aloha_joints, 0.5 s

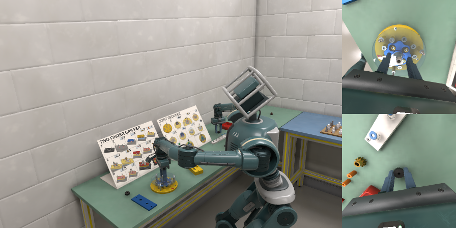R joints 83 109 -102 58 -78 75 -159, 127 -774 17, -1 0 -100, 96 29 -1, 26. L joints 95 6 -102 71 98 -81 -93, 510 -15 61, 0 0 -100, 39 -92 0, 42. Torso joints 315. Base. Camera 324 1295 861, 9 -95 -31, -100 -7 -6
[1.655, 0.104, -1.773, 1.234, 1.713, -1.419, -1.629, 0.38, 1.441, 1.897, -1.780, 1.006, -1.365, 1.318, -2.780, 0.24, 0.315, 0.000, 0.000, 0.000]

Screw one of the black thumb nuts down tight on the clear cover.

[1.702, 0.111, -1.754, 1.240, 1.747, -1.457, -1.629, 0.38, 1.442, 1.942, -1.545, 1.062, -1.493, 1.516, -2.755, 0.00, 0.317, 0.000, 0.000, 0.000]
